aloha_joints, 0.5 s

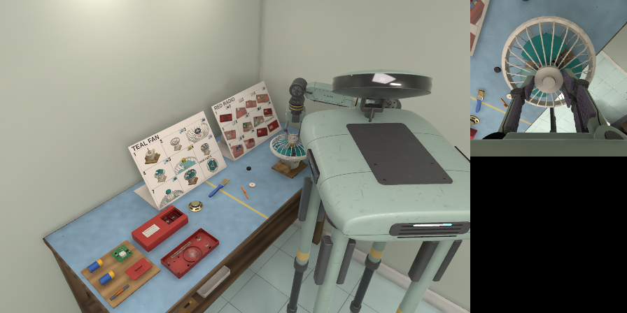R joints 47 112 -78 112 -65 93 76, 641 105 185, 0 0 -100, -13 -99 0, 50. Torso joints 621. Base. Camera -704 413 1043, 81 -2 -58, -3 -100 0
[0.812, 1.948, -1.355, 1.955, -1.143, 1.617, 1.329, 0.42, 0.621, 0.000, 0.000, 0.000]

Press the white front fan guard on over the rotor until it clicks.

[0.812, 1.949, -1.354, 1.953, -1.138, 1.620, 1.327, 0.54, 0.621, 0.000, 0.000, 0.000]
